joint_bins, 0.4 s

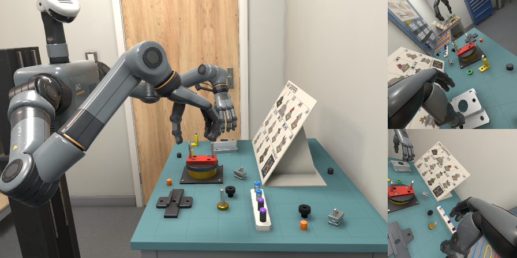R joints 21 57 8 127 70 -95 14, 515 -291 226, 0 0 -100, 91 42 0, 59, tips 17 9 124, 27 84 125, 6 84 124, -16 85 121. L joints 35 57 -21 102 91 -80 -37, 576 222 101, 0 0 -100, -30 95 -1, 66, tips 17 -6 124, 27 -88 125, 6 -88 125, -16 -89 121. Torso joints 627. Base. Camera 596 -1046 467, -10 95 -28, 99 9 -6

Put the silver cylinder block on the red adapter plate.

127 128 129 128 128 128 127 156 128 128 128 128 128 128 128 128 128 128 128 128 132 117 119 109 133 120 91 175 128 128 128 128 128 128 128 128 128 128 128 128 128 128 128 128
